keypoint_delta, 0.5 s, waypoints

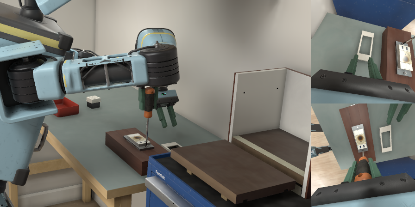R 2 524 1600, 1 100 0, 87 -1 49, 33. L 82 643 1763, 32 77 -56, -87 0 -49, 30. Base. Camera 728, 2 31 95, 100 -5 0

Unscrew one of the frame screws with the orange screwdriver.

R500504498547500506450500494 L500500500 B500500500
